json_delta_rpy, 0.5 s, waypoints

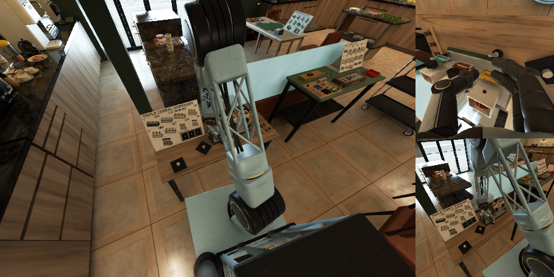R 583 -111 157, 17 -43 -89, -10 89 -45, 24, tips 0 -25 175, 30 23 178, 0 23 178, -30 114 165. Base. Camera 11 183 937, 57 -18 -80, -30 -96 0

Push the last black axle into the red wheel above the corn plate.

{"arm": {"position": {"x": 0.8, "y": -2.2, "z": 0.2}, "rotation": {"roll": 4.1, "pitch": 0.7, "yaw": 0.0}, "grip": 0.17, "thumb": {"thumb_x": 0.0, "thumb_y": -1.1, "thumb_z": 0.2}, "index": {"index_x": 0.0, "index_y": 1.0, "index_z": 0.2}, "middle": {"middle_x": 0.0, "middle_y": 0.8, "middle_z": 0.2}, "ring": {"ring_x": 0.0, "ring_y": 11.1, "ring_z": -8.2}}, "base": {"forward": -0.1, "left": 0.0, "turn_left": 0.0}}
